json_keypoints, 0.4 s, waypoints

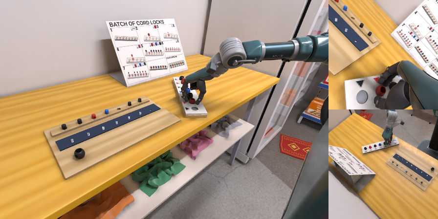R 474 -270 35, 0 0 -100, 99 14 0, 28, tips 15 23 124, 23 66 125, 6 68 125, -10 43 58, -22 41 52. Base. Camera 138 249 367, 57 -62 -53, -71 -70 4
{"arm": {"points": [474.3, -269.8, 154.8, 450.3, -273.0, 34.9, 498.2, -266.3, 34.8], "thumb": [15.2, 23.3, 124.0], "index": [23.3, 65.6, 125.1], "middle": [6.3, 67.6, 125.0], "ring": [-9.7, 42.6, 57.6], "little": [-21.8, 40.9, 52.3]}, "base": [0.0, 0.0, 0.000]}

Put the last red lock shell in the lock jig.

{"arm": {"points": [473.3, -270.0, 166.1, 448.8, -273.4, 46.1, 497.8, -266.5, 46.1], "thumb": [15.1, 24.6, 123.9], "index": [23.3, 67.9, 125.0], "middle": [6.3, 66.7, 125.0], "ring": [-9.7, 40.6, 65.6], "little": [-20.8, 38.9, 59.3]}, "base": [0.1, 0.0, 0.000]}
